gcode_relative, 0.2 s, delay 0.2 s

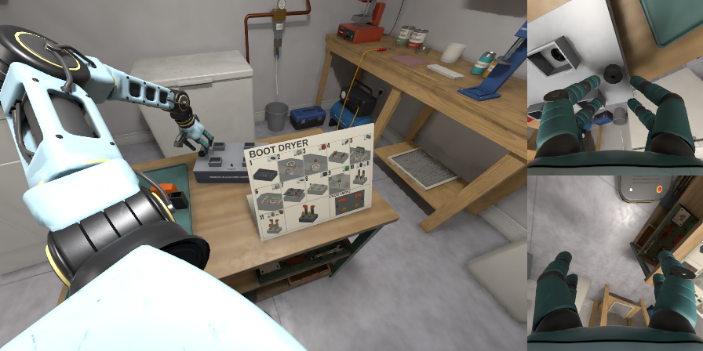R 382 -260 314, 0 0 -100, 0 100 0, 112, tips 19 -66 131, 19 66 131, -19 66 131, -19 -66 131. L 387 636 113, 24 10 -97, -39 92 0, 39, tips 19 27 131, 19 -27 131, -19 -27 131, -19 27 131. Base. Head 42 48. Camera 111 54 602, 49 45 -75, 67 -74 0

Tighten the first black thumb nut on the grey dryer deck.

T2 G91 G1 X-1.7 Y0.7 Z-0.1 A0.0 B0.0 C8.2 S38.7
